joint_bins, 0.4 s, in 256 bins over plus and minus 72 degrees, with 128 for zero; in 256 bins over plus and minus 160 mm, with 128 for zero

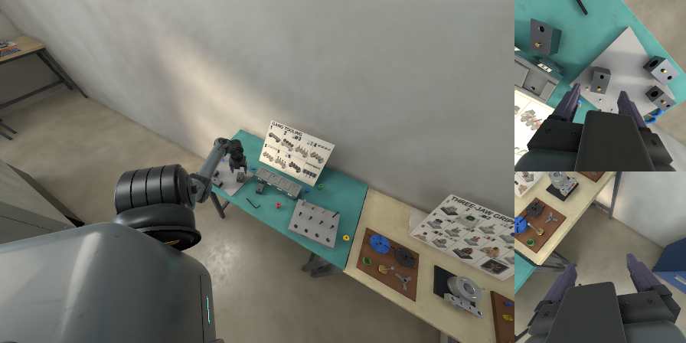R joints -3 11 -3 112 1 -72 7, 531 -294 1162, 61 -11 -79, -4 -99 11, 94. L joints -4 28 60 58 -62 -71 -110, 215 683 981, 0 0 -100, -95 31 0, 70. Torso joints 735. Base. Head 76 56. Camera 177 69 1857, 14 55 -83, 97 -24 0

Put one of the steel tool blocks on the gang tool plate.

128 128 128 128 128 128 128 255 127 134 116 113 142 143 116 152 128 128 128 128 128 128
